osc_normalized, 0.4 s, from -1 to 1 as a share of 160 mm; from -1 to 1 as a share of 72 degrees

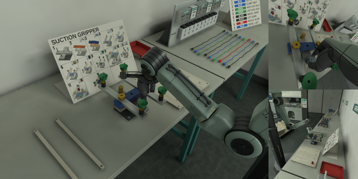R 304 -449 87, 0 13 -99, -37 -92 -12, 13, tips 20 34 148, 21 79 151, 8 53 77, -13 50 69. Base. Camera 611 143 669, -32 -71 -62, -93 36 6

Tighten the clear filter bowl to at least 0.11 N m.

[-0.003, 0.000, 0.003, -0.002, 0.000, -0.216, 0.75, -0.010, -0.078, 0.018, -0.010, 0.086, 0.019, 0.000, 0.001, 0.007, 0.000, 0.000, 0.009, 0.000, 0.000, 0.000]
